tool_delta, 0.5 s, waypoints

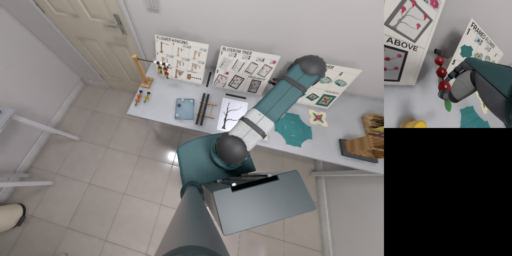R 618 790 592, 1 100 8, 76 -6 65, 16, tips 15 25 124, 15 68 125, 6 44 63. Base. Camera 915, 0 93 36, 100 0 0

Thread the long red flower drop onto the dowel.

R527397437501500494485t501510498i501490498m500500500 B500500500
